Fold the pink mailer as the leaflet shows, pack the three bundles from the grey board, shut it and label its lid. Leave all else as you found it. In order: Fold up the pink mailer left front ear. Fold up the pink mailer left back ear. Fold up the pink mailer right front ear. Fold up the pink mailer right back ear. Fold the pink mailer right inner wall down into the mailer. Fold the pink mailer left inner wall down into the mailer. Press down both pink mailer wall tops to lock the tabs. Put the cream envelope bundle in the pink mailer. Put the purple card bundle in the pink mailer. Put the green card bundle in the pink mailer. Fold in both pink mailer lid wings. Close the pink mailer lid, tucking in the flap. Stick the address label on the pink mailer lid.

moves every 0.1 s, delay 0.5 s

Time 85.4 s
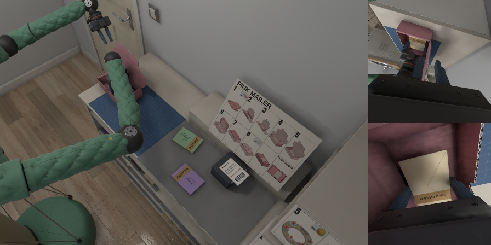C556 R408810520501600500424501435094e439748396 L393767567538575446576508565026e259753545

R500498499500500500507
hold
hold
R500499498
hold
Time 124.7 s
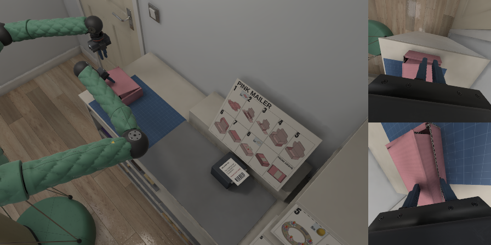C556 R397793511531592526431540440051e445741388 L386779550500600500576500565014e260737549

R500507498494500507500
R500505498496501505500
R500503498
R501504498500500499500
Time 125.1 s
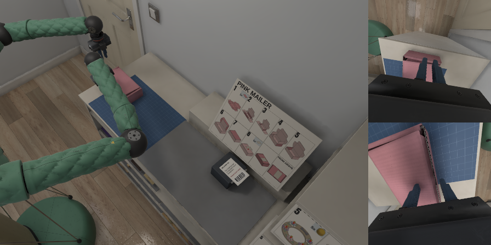C556 R396795510507600506425510435050e443744391 L386779550500600500576500565014e260737549

hold
hold
R500497497500500500474
R501488496
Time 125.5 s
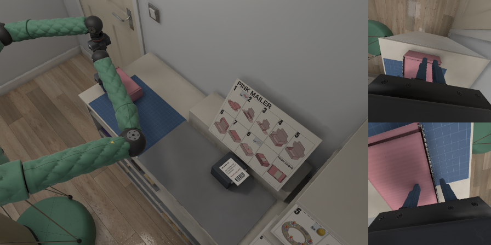C556 R396797510498600499424498435051e442746392 L386779550500600500576500565014e260737549

R504472494500500499500
R511460489502500498500
R526465472507498499500 L499497498
R539477455511495500500e529495441
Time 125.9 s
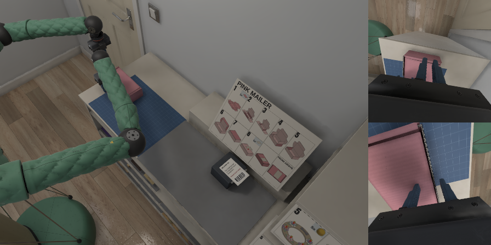C556 R396798510499600499424499434051e442746391 L386779550500600500576500565014e260737549

R546484446512494500500
R547486446511495499500
R545489448511497499500
R545491450510498498500e513500427
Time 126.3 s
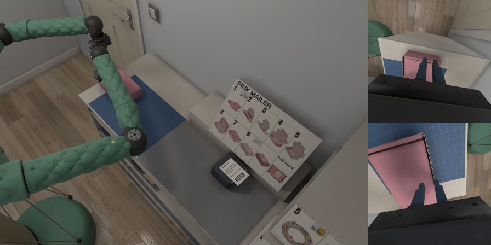C556 R399786506501600502425502434024e448740383 L386779550500600500576500565014e260737549

R546491449510499497500e509497425
R545490450509500497500
R547491450509500497500
R549491449509501496500
